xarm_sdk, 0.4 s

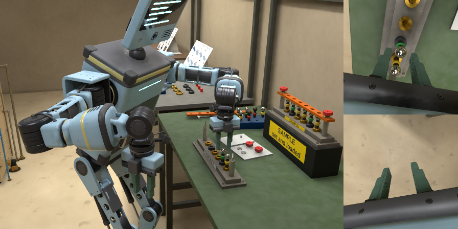R 436 -487 180, 0 1 -100, 100 -6 0, 38. L 483 21 115, 0 1 -100, 74 68 1, 35. Base. Camera 913 -1187 731, -45 82 -36, 88 48 0
right.set_servo_cartesian([435.7, -486.5, 180.4, 180.0, -0.4, 86.7])
right.set_gripper_position(295)
left.set_servo_cartesian([482.8, 21.5, 114.7, 179.7, -0.2, 132.6])
left.set_gripper_position(269)
base.move(0.0, 0.0, 0.0)

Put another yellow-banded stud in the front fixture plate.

right.set_servo_cartesian([435.5, -486.5, 180.6, 179.9, -0.5, 86.7])
left.set_servo_cartesian([482.7, 98.7, 136.2, 179.6, -0.1, 138.5])
base.move(-0.2, 0.1, 0.0)
